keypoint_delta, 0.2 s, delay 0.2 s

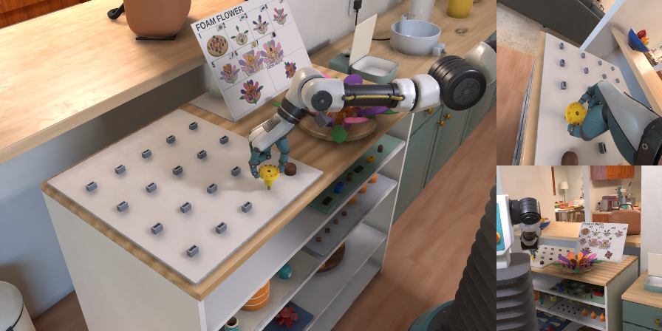R 32 710 943, 0 100 0, -94 0 -35, 29, tips 15 15 124, 14 73 125, 7 45 63, -10 42 56, -22 42 51. Base. Camera 774, -1 59 81, 100 2 0

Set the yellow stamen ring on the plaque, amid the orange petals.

R500491501485499494514499505t500516497i502486497m500500500r499500499l501499501 B500500500
